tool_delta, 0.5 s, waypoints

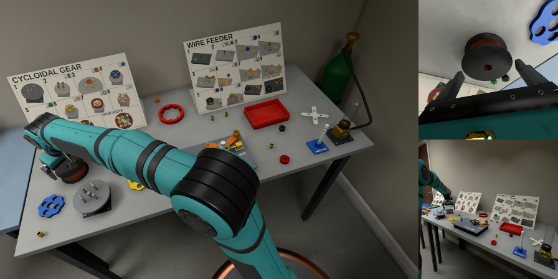R -548 680 484, -31 94 16, -47 0 -89, 110. Camera 734, -5 76 64, 100 6 0

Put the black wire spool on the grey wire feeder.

R509500524
